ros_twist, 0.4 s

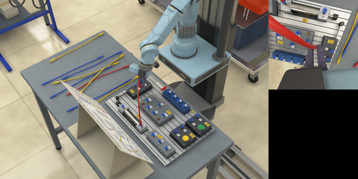R 526 192 142, 35 13 -93, 41 -91 3, 9. Base. Camera 1206 1144 1398, -37 -56 -74, -80 60 -5

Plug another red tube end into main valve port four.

twist: {linear: {x: -0.012, y: 0.079, z: -0.009}, angular: {x: 0.11, y: -0.23, z: -0.55}}
gripper: {position: 0.000}
cmd_vel: {linear: {x: 0.000, y: 0.000}, angular: {z: 0.000}}
